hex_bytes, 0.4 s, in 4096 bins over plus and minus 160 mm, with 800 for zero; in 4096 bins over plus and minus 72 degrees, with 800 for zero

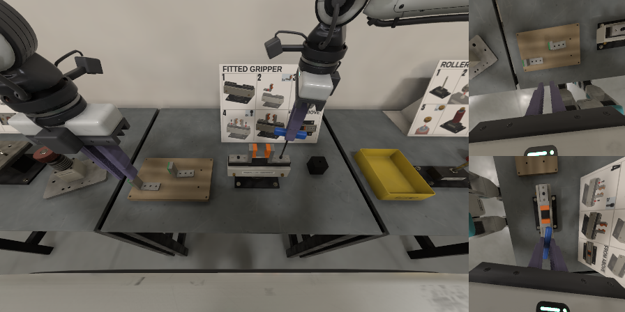R 149 291 305, 0 100 1, 23 -1 97, 15. L -247 303 188, 0 100 0, 100 0 -1, 16. Base. Head 0 52. Camera 1361, 0 79 62, 100 0 0

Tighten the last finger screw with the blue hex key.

80B8017CD7FF7FB80EF54800800800800800800E00800800800800800
